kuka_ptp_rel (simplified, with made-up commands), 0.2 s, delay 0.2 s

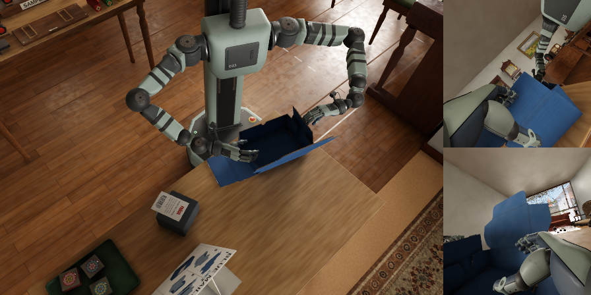R joints 84 58 59 108 -29 -16 -38, 484 -69 868, -14 96 -26, 92 22 32, 70, tips 13 -2 104, 17 80 105, 4 80 105, -9 82 102. L joints 78 78 90 105 12 -53 -112, 438 199 882, 9 -68 -72, -10 72 -69, 74, tips 12 4 105, 18 -82 105, 4 -82 105, -11 -82 102. Torso joints 604. Base. Camera 1161 -399 2017, -52 16 -84, 28 96 1

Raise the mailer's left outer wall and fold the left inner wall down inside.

R: PTP_REL {A1 -0.80, A2 -0.46, A3 -0.07, A4 -1.01, A5 -1.40, A6 -1.40, A7 -1.29}
R: GRIP(54.8)
R: SET_thumb({thumb_x 0.2, thumb_y 9.9, thumb_z 1.2})
R: SET_index({index_x 0.0, index_y -6.4, index_z 0.0})
R: SET_middle({middle_x 0.0, middle_y -7.4, middle_z 0.0})
R: SET_ring({ring_x 1.2, ring_y -6.3, ring_z -0.1})
L: GRIP(73.5)
